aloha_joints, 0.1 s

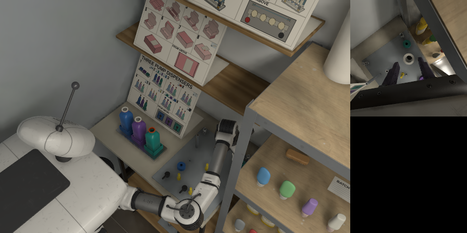R joints 76 97 -78 96 -93 87 -140, 766 -263 202, 29 -10 -95, -33 -94 0, 50. Torso joints 590. Base. Camera 5 -603 1423, 46 43 -78, 67 -74 -1
[1.322, 1.697, -1.369, 1.671, -1.623, 1.522, -2.439, 0.45, 0.590, 0.000, 0.000, 0.000]

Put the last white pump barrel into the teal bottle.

[1.320, 1.690, -1.379, 1.670, -1.637, 1.510, -2.440, 0.45, 0.590, 0.000, 0.000, 0.000]
